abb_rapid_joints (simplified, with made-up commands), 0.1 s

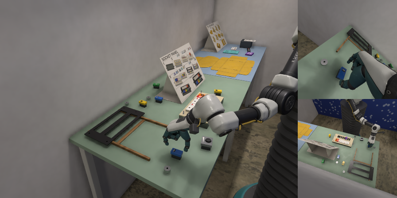R joints 33 -9 66 -39 -77 59, 592 -233 67, 0 0 -100, 60 -80 0, 41, tips 15 8 124, 15 86 125, 6 43 74, -10 40 66, -21 39 60. Torso joints 372. Base. Camera 912 252 599, -35 -80 -48, -91 42 -4
MoveAbsJ [33.1,-9.2,65.7,-39.0,-77.4,58.7], v10, fine, tool0;
g_MoveTo 41.5;
Set_thumb [15.1,8.0,124.1];
Set_index [15.4,85.6,125.1];
Set_middle [5.7,43.3,74.2];
Set_ring [-10.3,40.0,65.7];
Set_little [-21.1,39.0,59.5];
Set_torso [371.7];
Set_base [0.0,0.0,0.0];

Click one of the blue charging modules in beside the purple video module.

MoveAbsJ [32.8,-9.3,66.0,-39.0,-77.5,58.6], v20, fine, tool0;
g_MoveTo 41.2;
Set_thumb [15.1,8.1,124.1];
Set_index [15.4,85.8,125.1];
Set_middle [5.7,43.3,74.3];
Set_ring [-10.4,40.3,65.3];
Set_little [-20.9,38.9,59.6];
Set_base [0.0,-0.1,0.0];
